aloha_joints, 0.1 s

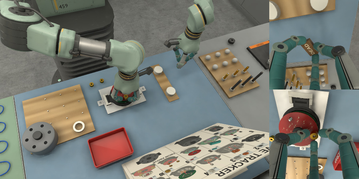R joints 105 -2 -111 73 -95 89 -112, 523 69 62, 0 0 -100, 90 -43 0, 23, tips 0 -19 146, 17 10 147, -17 10 146. L joints 100 63 -95 108 -122 112 -151, 454 357 80, 0 0 -100, -94 -35 -1, 27, tips 0 7 146, 26 -12 148, -26 -11 148. Torso joints 253. Base. Camera 845 -93 721, -44 27 -86, 40 91 8
[1.738, 1.100, -1.659, 1.887, -2.129, 1.956, -2.637, 0.19, 0.000, 0.007, 0.146, 0.026, -0.012, 0.148, -0.026, -0.011, 0.148, 1.834, -0.036, -1.934, 1.269, -1.665, 1.559, -1.952, 0.16, 0.000, -0.019, 0.146, 0.017, 0.010, 0.147, -0.017, 0.010, 0.146, 0.253, 0.000, 0.000, 0.000]

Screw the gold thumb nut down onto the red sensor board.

[1.738, 1.100, -1.659, 1.887, -2.129, 1.956, -2.637, 0.08, 0.000, 0.005, 0.145, 0.005, -0.007, 0.141, -0.004, -0.007, 0.140, 1.831, -0.029, -1.930, 1.279, -1.668, 1.552, -1.914, 0.12, 0.000, -0.016, 0.146, 0.013, 0.007, 0.147, -0.014, 0.008, 0.146, 0.253, 0.000, 0.000, 0.000]
